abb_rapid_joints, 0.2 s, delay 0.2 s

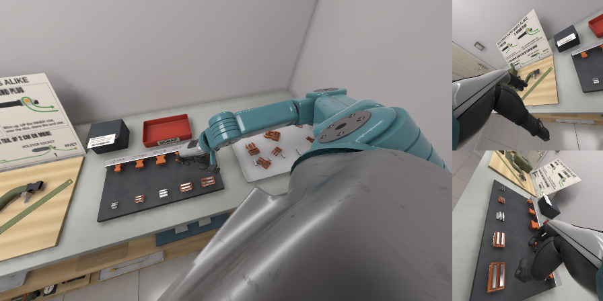R joints 38 65 -55 137 35 -65 47, 387 -211 62, 0 0 -100, 92 38 0, 19, tips 16 23 106, 17 70 107, 6 43 74. L joints 52 36 -24 129 41 -115 44, 462 226 227, 0 0 -100, -100 0 0, 96, tips 15 12 123, 21 -106 124, 4 -106 125. Torso joints 330. Base. Head -49 52. Camera 110 -57 529, 41 -47 -78, -75 -66 0
T_ROB_R: MoveAbsJ [37.9,65.1,-55.0,136.7,34.9,-64.8,46.8], vmax, fine, tool0;
T_ROB_R: g_MoveTo 19.2;
T_ROB_R: Set_thumb [16.3,22.6,106.1];
T_ROB_R: Set_index [16.9,70.4,107.2];
T_ROB_R: Set_middle [6.5,43.3,74.5];
T_ROB_L: MoveAbsJ [51.6,36.1,-23.9,129.0,40.8,-115.0,43.7], vmax, fine, tool0;
T_ROB_L: g_MoveTo 96.0;
T_ROB_L: Set_thumb [15.2,12.0,123.1];
T_ROB_L: Set_index [21.2,-105.7,124.2];
T_ROB_L: Set_middle [4.1,-106.2,125.3];
Set_torso [330.2];
Set_base [0.0,0.0,0.0];
Set_head [-48.7,51.5];

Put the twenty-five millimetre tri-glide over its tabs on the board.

T_ROB_R: MoveAbsJ [26.5,84.4,-51.3,142.7,26.8,-57.5,67.6], vmax, fine, tool0;
T_ROB_R: g_MoveTo 19.3;
T_ROB_R: Set_thumb [16.4,22.4,106.1];
T_ROB_R: Set_index [16.7,70.5,107.3];
T_ROB_R: Set_middle [6.5,43.3,74.6];
T_ROB_L: MoveAbsJ [51.6,36.1,-24.0,129.0,40.7,-115.0,43.7], vmax, fine, tool0;
